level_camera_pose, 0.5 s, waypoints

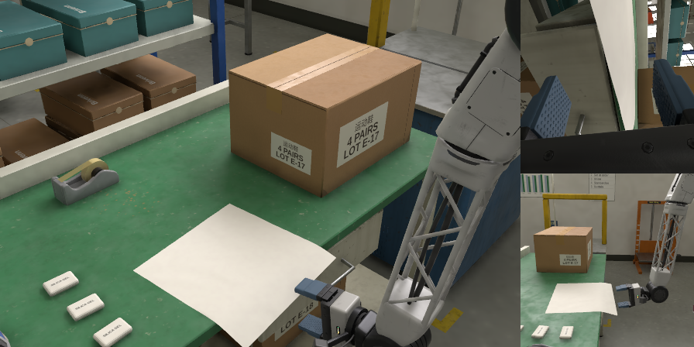R 92 799 786, -78 14 61, -11 -99 9, 80. Camera 786, 0 54 84, 100 0 0
R523700447422514561489401509080

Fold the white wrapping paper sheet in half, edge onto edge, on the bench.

R511699455422514561489401509056
